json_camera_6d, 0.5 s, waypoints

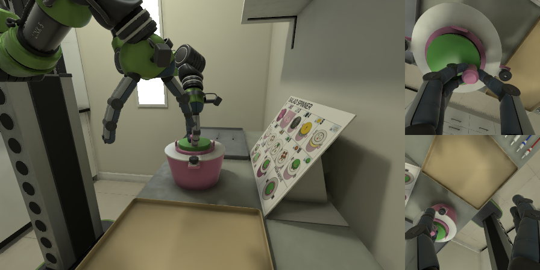R -88 -15 338, 1 96 29, -82 17 -54, 126, tips 0 -79 143, 12 78 144, -12 77 145. L -25 13 567, 0 94 34, 19 34 -92, 12, tips 0 14 145, 12 -16 146, -12 -13 146. Base. Camera 336, -1 -96 -29
{"right": {"position": [-0.088, -0.015, 0.338], "rotation": [0.569, 0.233, -0.788, -0.822, 0.170, -0.543], "gripper": 0.126, "thumb": [0.000, -0.079, 0.143], "index": [0.012, 0.078, 0.144], "middle": [-0.012, 0.077, 0.145]}, "left": {"position": [-0.025, 0.013, 0.567], "rotation": [0.982, -0.066, 0.177, 0.190, 0.338, -0.922], "gripper": 0.012, "thumb": [0.000, 0.014, 0.145], "index": [0.012, -0.016, 0.146], "middle": [-0.012, -0.013, 0.146]}, "base": [0.000, 0.000, 0.000]}

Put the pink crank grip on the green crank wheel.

{"right": {"position": [-0.088, -0.015, 0.338], "rotation": [0.569, 0.233, -0.788, -0.822, 0.171, -0.543], "gripper": 0.126, "thumb": [0.000, -0.078, 0.143], "index": [0.012, 0.077, 0.145], "middle": [-0.012, 0.078, 0.145]}, "left": {"position": [-0.024, 0.010, 0.567], "rotation": [0.982, -0.067, 0.177, 0.189, 0.338, -0.922], "gripper": 0.021, "thumb": [0.000, 0.020, 0.146], "index": [0.012, -0.021, 0.146], "middle": [-0.012, -0.019, 0.146]}, "base": [0.000, 0.000, 0.000]}
